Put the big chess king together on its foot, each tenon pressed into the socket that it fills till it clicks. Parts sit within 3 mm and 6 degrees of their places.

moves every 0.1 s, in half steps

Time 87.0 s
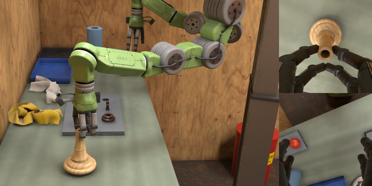C522 R500627724500600501476501403126t518426647i518574647m482574647r482426647e569592702 L463649527500600499461501592020t518518646i518482647m482495642r482506642e528595566

hold
L503508501500500500500
L504510500
L505510502
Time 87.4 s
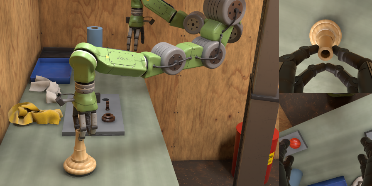C522 R500627724500600501476501403126t518426647i518574647m482574647r482426647e569592702 L463649527499600499461501592020t518518646i518482647m482495642r482506642e528595566

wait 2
L504508500
L504504500
L504502500
L504498500
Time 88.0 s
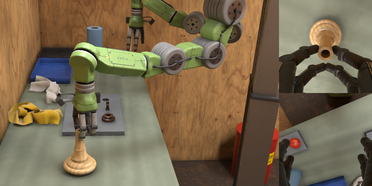C522 R500627724500600501476501403126t518426647i518574647m482574647r482426647e569592702 L463649527499600499461501592020t518518646i518482647m482495642r482506642e529595566

L504496500
L503496501
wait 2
Lt500490496i499515495m500507497r500493497
L503498501t500500499i500501500m500501500r500499500
Lt500501500i500499500m500499500r500501500
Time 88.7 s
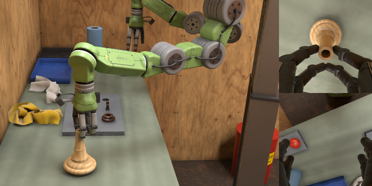C522 R500627724500600501476501403126t518426647i518574647m482574647r482426647e569592702 L463649527500600499461501592023t518520647i518481647m482494643r482507643e528595566

Lt500501500i500498500m500499500r500502500
Lt500501500i500498500m500498500r500502500
Lt500502500i500497500m500497500r500502500
Lt500504500i500496500m500490502r500509502
Li500498500m500488503r500511503
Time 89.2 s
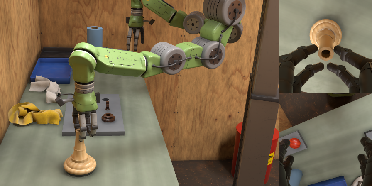C522 R500627724500600501476501403126t518426647i518574647m482574647r482426647e569592702 L463649527500600499461501592031t518523647i518477647m482488644r482513644e528595566

Lt500501500m500489503r500511503
Li500499499m500491502r500508502
L503492503t500505500i500494499m500489501r500511501
L503486503t500511500i500488500m500485501r500515501
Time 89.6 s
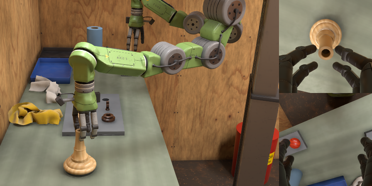C522 R500627724500600501476501403126t518426647i518574647m482574647r482426647e569592702 L463648527500600499461501592037t518527647i518474646m482475646r482525646e528595566

L503478501t500511499m500487500
L503470501t500507500i500492500m500491500r500509500
L504460505
L506456513
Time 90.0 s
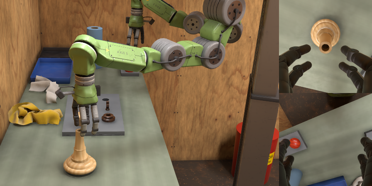C522 R500627724500600501476501403126t518426647i518574647m482574647r482426647e569592702 L463643527500600499461501592055t518536647i518465647m482465646r482535647e528592566

L510462533500504500500
L517474556500510500500
L520486574500514500500
L523496584502516499500
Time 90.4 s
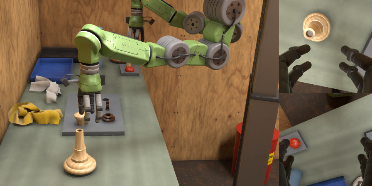C522 R500627724500600501476501403126t518426647i518574647m482574647r482426647e569592702 L466637539499600499467501594056t518536647i518464647m482464646r482536647e533591572

L523506595501516497500e530518548
L524512601501518497500e533522549
L526518605502518499500e536522550
L526522605502518499500e539520546
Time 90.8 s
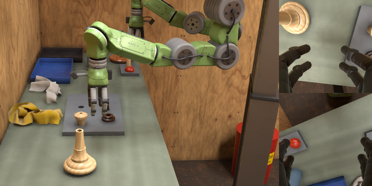C522 R500627724500600501476501403126t518426647i518574647m482574647r482426647e569592702 L470640559499600499479501598056t518536647i518464647m482464646r482536647e540595582

L527526608502520499500e535522543
L525528609502520499500e532530541
Re496500502 L526530605502518499500e529534535
L526534600501518497500e527528531
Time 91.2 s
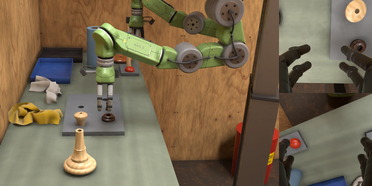C522 R500627724500600501476501403126t518426647i518574647m482574647r482426647e569592702 L475646581499600499493501600056t518536647i518464647m482464646r482536647e548601591

L523538595501518497500e526522528
L521544589502518499500e522524525
Re498500501 L518544579502516499500e518526520
L517544571502516499500e516518517
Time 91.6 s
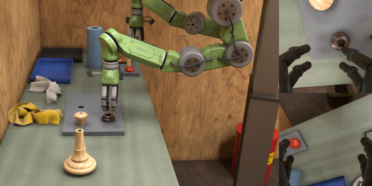C522 R500627724500600501476501403126t518426647i518574647m482574647r482426647e569592702 L478654597500600499504501600056t518536647i518464647m482464646r482536647e553606596

L513542558503514501500
L514544544503510501500
L511542530500506500500
L506536519
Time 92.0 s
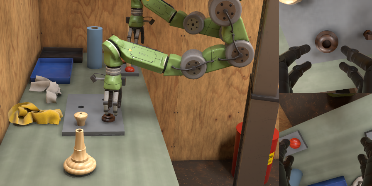C522 R500627724500600501476501403126t518426647i518574647m482574647r482426647e569592702 L480664607500600499512501599056t518536647i518464647m482464646r482536647e556610598

L504530509
L503524501503500501500
L504516498
L504508498
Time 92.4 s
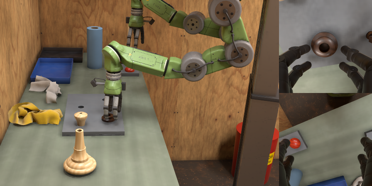C522 R500627724500600501476501403126t518426647i518574647m482574647r482426647e569592702 L480668608500600500512500599056t518536647i518464647m482464646r482536647e556612598

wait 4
L502500499
L501500497
hold
hold
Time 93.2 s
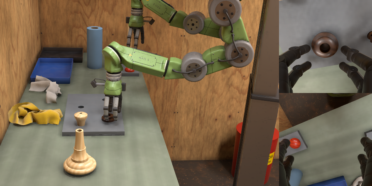C522 R500627724500600501476501403126t518426647i518574647m482574647r482426647e569592702 L480669608500600500512500599056t518536647i518464647m482464646r482536647e557612598

hold
L502504499t500494500i500506500m500505500r500494500
L502508499t500488500i500511500m500511500r500489500
L502508499t500498500i500502500m500502500r500498500
L502506499t500495499i500508499m500508499r500492499
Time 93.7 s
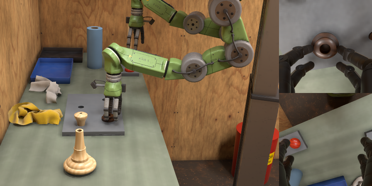C522 R500627724500600501476501403126t518426647i518574647m482574647r482426647e569592702 L480670608500600500512500599042t518528647i518470647m482470646r482530647e557613598

Lt500491497i500513497m500513497r500487497
Lt500488497i500516496m500516496r500484496
hold
Lt500490498i500516496m500506499r500494499
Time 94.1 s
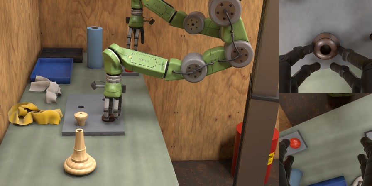C522 R500627724500600501476501403126t518426647i518574647m482574647r482426647e569592702 L480671608500600500512500599039t518526646i518472646m482484643r482516643e557613598

hold
hold
Li500517496
Lt501491498i500515496m500499500r500501500
L502500499t501492498i500514497m500498501r500502501
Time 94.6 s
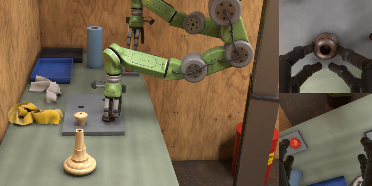C522 R500627724500600501476501403126t518426647i518574647m482574647r482426647e569592702 L480671608500600500512500599038t518526646i518472647m482486643r482514643e557613598

Lt500493498i500512497m500497501r500503501
Lt500494498m500496501r500504501
Li500511497
Li500512497m500499500r500501500
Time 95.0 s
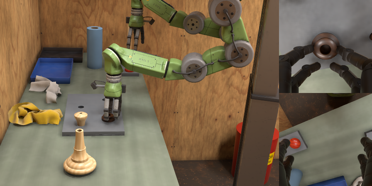C522 R500627724500600501476501403126t518426647i518574647m482574647r482426647e569592702 L480671608500600500512500599039t518526646i518471647m482483644r482517644e557613598

L502498499t500491498i500516496m500503499r500497499
L502494499m500504499r500496499
L502492499t500489498i500518495m500505499r500495499
L502492499
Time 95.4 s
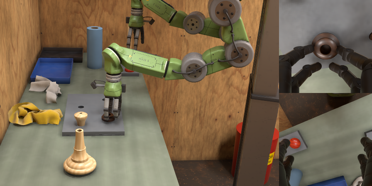C522 R500627724500600501476501403126t518426647i518574647m482574647r482426647e569592702 L480670608500600500512500599038t518526647i518472647m482486643r482514644e557612598

Lt500490498i500516496m500501500r500499500
Lt500492498i500514497m500497501r500503501
L502498499t500494499i500511498m500494502r500506502
Lt500496499i500509498m500493502r500507502
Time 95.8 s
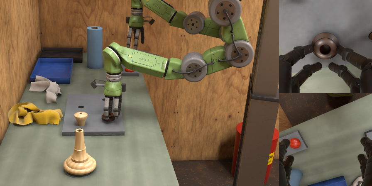C522 R500627724500600501476501403126t518426647i518574647m482574647r482426647e569592702 L480670607500600500512500599038t518526647i518471647m482486644r482514644e557612598

Lt500495499i501511497
L502498499t500491497i501515495m500503499r500497499
L502496499t500489497i501518495m500507498r500493498
Li501518495
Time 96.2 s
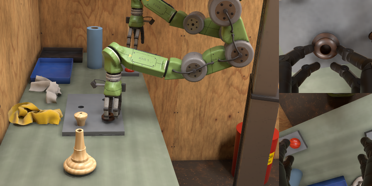C522 R500627724500600501476501403126t518426647i518574647m482574647r482426647e569592702 L480669607500600500512500599038t518526647i518472647m482484644r482516644e557612598

L502496499i501518495
L502496499i501517495
L502496499
hold
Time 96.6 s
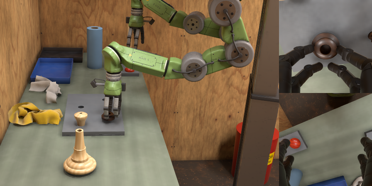C522 R500627724500600501476501403126t518426647i518574647m482574647r482426647e569592702 L480669607500600500512500599038t518526647i518472647m482488643r482512643e557612598

L502498499
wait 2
L502494499
L503488501
L503478501
L500470500
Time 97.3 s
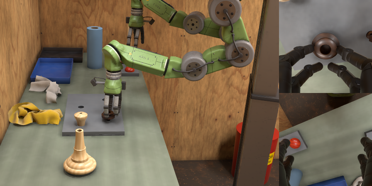C522 R500627724500600501476501403126t518426647i518574647m482574647r482426647e569592702 L480666607500600500512500599038t518526647i518472647m482488643r482512643e557611598

L501462497500498500500
L500456496500494500500i501518495
L501450487500492500500i501518495
L498446477499490498500t500490497i501518495e488478497
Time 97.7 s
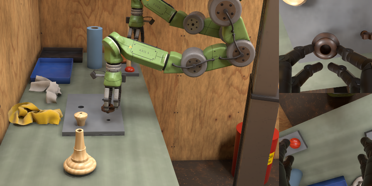C522 R500627724500600501476501403126t518426647i518574647m482574647r482426647e569592702 L480659607499600500509500600038t518526647i518472647m482488643r482512643e556607598

L496446467499490498500i501518495e482484495
L489444457500488500500i501518495e479484492
L487446447500488500500i501518495e477480488
L486450440499488498500i501518495e474480486
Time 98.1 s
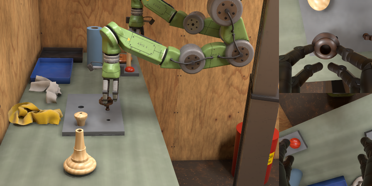C522 R500627724500600501476501403126t518426647i518574647m482574647r482426647e569592702 L478647598500600500500500600038t518526647i518472647m482488643r482512643e553603596

L486454436497488499500i501518495e471482485
L486458436497486499500i501518495
L487462433498486501500i502518495
L486466430500488500500i502518495
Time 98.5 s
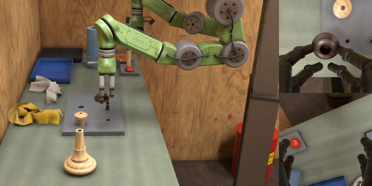C522 R500627724500600501476501403126t518426647i518574647m482574647r482426647e569592702 L475639586501600499492501600038t518526647i518472647m482488643r482512643e548598592

L487470427500488500500i502518495
L486472425498488501500i502518495
L483476424497488499500i502518495
L482478422497486499500i502518495
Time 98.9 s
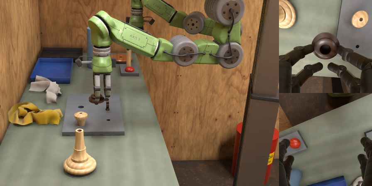C522 R500627724500600501476501403126t518426647i518574647m482574647r482426647e569592702 L472633569501600499482501598038t518526647i518472647m482488643r482512643e542593587

L483478424498486501500i502518495
L487480427498488501500i502518495
L489484426498488501500i502518495
Re498502501 L488488424498488501500i502518495e474478466
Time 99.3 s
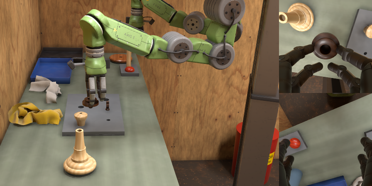C522 R500627724500600501476501403126t518426647i518574647m482574647r482426647e569592702 L468629553502600499473502596038t518526647i518472647m482488643r482512643e536589580

L487492427499488503500i502518495
L487494431499488503500i502518495
L487500438498488501500i502518495
L487502442498490501500i502518495
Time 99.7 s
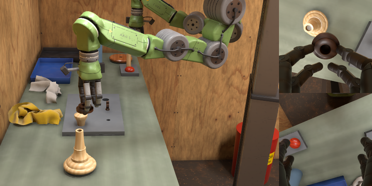C522 R500627724500600501476501403126t518426647i518574647m482574647r482426647e569592702 L466628540502600499466502594038t518526647i518472647m482488643r482512643e530585572

L488506450498492501500i502518495
L492510458i502518495
L496516467496498502500i502518495
L498518477i502518495
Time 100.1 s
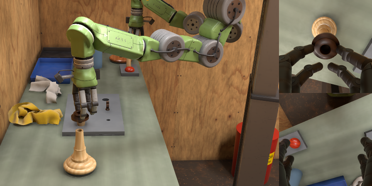C522 R500627724500600501476501403126t518426647i518574647m482574647r482426647e569592702 L463631528503600499461502592038t518526647i518472647m482488643r482512643e527584566

L501518488i502518494
L502514495i502518494
L502510499i502518494
Li502518495
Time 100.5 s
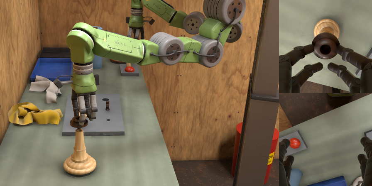C522 R500627724500600501476501403126t518426647i518574647m482574647r482426647e569592702 L462634526502600498461503592038t518526647i518472647m482488643r482512643e526586565

L503500503i502518495
Li502518495
Li502518494
Li502518494
Li502518494
Li503518494
L503498503i503518495
Li503518495
Li503518494
L503496503i503518494
Li503518494
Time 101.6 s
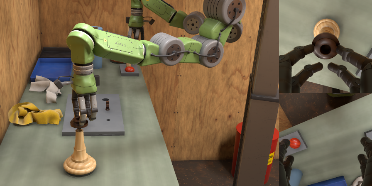C522 R500627724500600501476501403126t518426647i518574647m482574647r482426647e569592702 L463635527502600498461503592038t518526647i518472647m482488643r482512643e527587566

Li503518494
L503500503i503518494
L503502503501500502500i503518494
L503504503i503518494
L503504501i503518494
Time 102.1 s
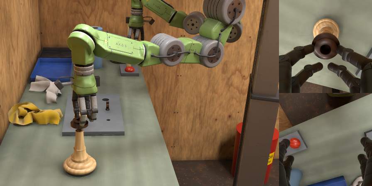C522 R500627724500600501476501403126t518426647i518574647m482574647r482426647e569592702 L463636527501600498461502592038t518526647i518472647m482488643r482512643e527587566

L503504501i503518494
L503504501i503518494
L503506501i503518494
L503506501i503518494
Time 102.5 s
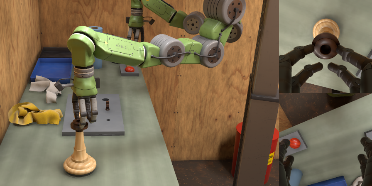C522 R500627724500600501476501403126t518426647i518574647m482574647r482426647e569592702 L463637527501600498461502592038t518526647i518472647m482488643r482512643e527588566

L503506501i503518494
L503506503i503518494
L503504503t500490498i503518494
L503502501i503518494
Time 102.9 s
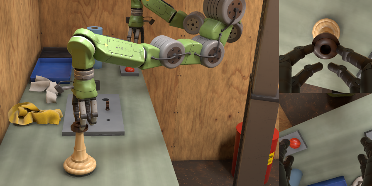C522 R500627724500600501476501403126t518426647i518574647m482574647r482426647e569592702 L463639527501600498461502592038t518526647i518472647m482488643r482512643e527589566

L503500501i503518494
Li503518494
Li503518494
Li503518494
Li503518494
Lt500484495i503525491m500507497r500493497
Lt500480493i503530487m500512494r500488494
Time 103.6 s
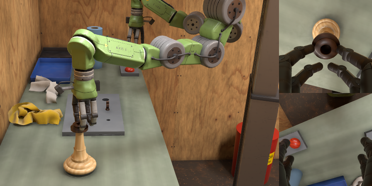C522 R500627724500600501476501403126t518426647i518574647m482574647r482426647e569592702 L463639527501600498461502592038t518526647i518472647m482489643r482511643e527589566

Li503531487
Lt500478493i503533486m500509496r500491496
L503500503i503533486m500507497
L503502503i503533486
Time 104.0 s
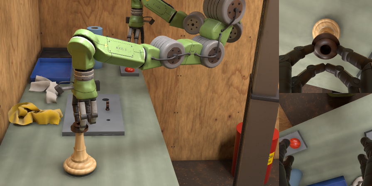C522 R500627724500600501476501403126t518426647i518574647m482574647r482426647e569592702 L463639527501600498461502592038t518525647i518472647m482494640r482506640e527590566

Li503533487
L503504501t500479493i503533487
L503506501i503533486
L503506501i503534486
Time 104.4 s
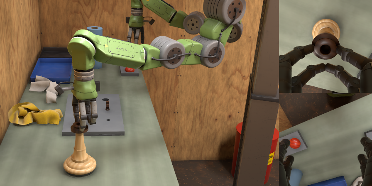C522 R500627724500600501476501403126t518426647i518574647m482574647r482426647e569592702 L463640527501600498461502592038t518525647i518472647m482494640r482506641e527590566

L503508501i503534486
L503508503i503534486
L503510503i503534486
Li503534486
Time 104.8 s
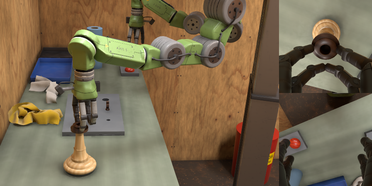C522 R500627724500600501476501403126t518426647i518574647m482574647r482426647e569592702 L463640527501600497461503592038t518525647i518472647m482494640r482506641e528590566

Li503534486
Li503534486
Li503534486
L503508501i503534486
L503504501i503534486
L503500501i503534486
L503498501i503534486
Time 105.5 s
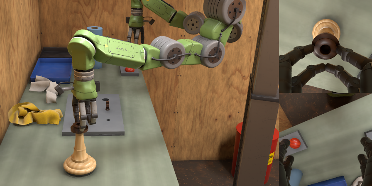C522 R500627724500600501476501403126t518426647i518574647m482574647r482426647e569592702 L463640527501600498461503592038t518525647i518472647m482494640r482506641e527590566

L503496501i503534486
L503494501502500499500i503534486
Li503534486
Li503534486
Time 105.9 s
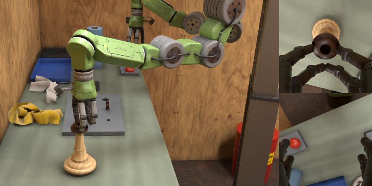C522 R500627724500600501476501403126t518426647i518574647m482574647r482426647e569592702 L463639527502600498461502592038t518525647i518472647m482494640r482506641e527589566

Li503534486
Li503534486
Li503534486
L503496503t500489498i502518495m500504499r500496499
L503498503t500499500i500500501m500501500r500499500
Lt500501500i500499500m500499500r500501500
L504500500t500502500i500498500m500498500r500502500
Lt500502499i500498499
Lt500503500i500497500m500497500r500503500
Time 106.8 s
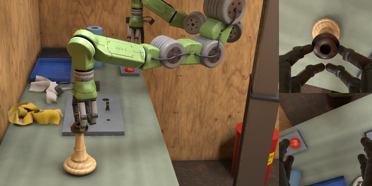C522 R500627724500600501476501403126t518426647i518574647m482574647r482426647e569592702 L463639527502600498461502592042t518528647i518470648m482492641r482508641e527589566

Lt500508499i500492499m500483503r500516503
Lt500515499i500488499m500475504r500526504
Lt500518499i500488500m500473505r500527505
Lt500508500i500493500m500481503r500520503
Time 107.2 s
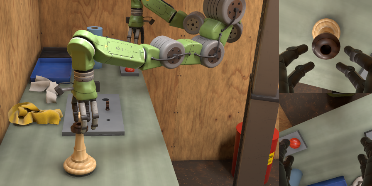C522 R500627724500600501476501403126t518426647i518574647m482574647r482426647e569592702 L463640527502600499461502592066t518542646i518459647m482471645r482529645e527589566

Lt501500500i500499500m500489501
L503494501r500505500
L503490501t500497500
L503482501i500501500
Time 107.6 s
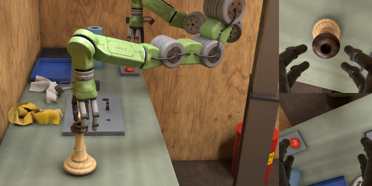C522 R500627724500600501476501403126t518426647i518574647m482574647r482426647e569592702 L463639527502600499461502592068t519542646i518458647m482460646r482540647e527589566

L503474501r500501500
L501468508
L501466522
L499472538500504500500
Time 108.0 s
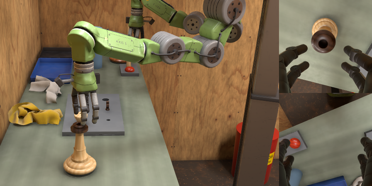C522 R500627724500600501476501403126t518426647i518574647m482574647r482426647e569592702 L463633529501600498461502592067t518541646i518458647m482460646r482541647e527586567

L496480554500508500500
L496490570500510500500
L494498579500512500500
L495508586502514499500
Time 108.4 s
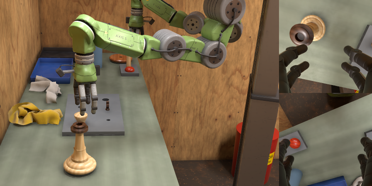C522 R500627724500600501476501403126t518426647i518574647m482574647r482426647e569592702 L461632543501600498468502595067t518541646i518458647m482460646r482541647e529585573

L494516593502516499500
L491520596503516501500e506522541
L488524600503516501500e501524541
L487528598503516501500e498520540
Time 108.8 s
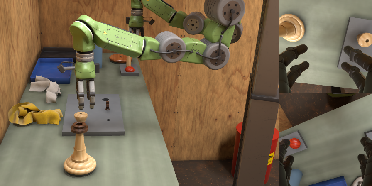C522 R500628724500600501476501403126t518426647i518574647m482574647r482426647e569592702 L458636563500600499480501598067t518541646i518458647m482460646r482541647e531589582

L487532598500516500500e498518538
Re498498501 L491538596500516500500e499524538
L496540592503516501500e500526535
L497542585503514501500e503524531
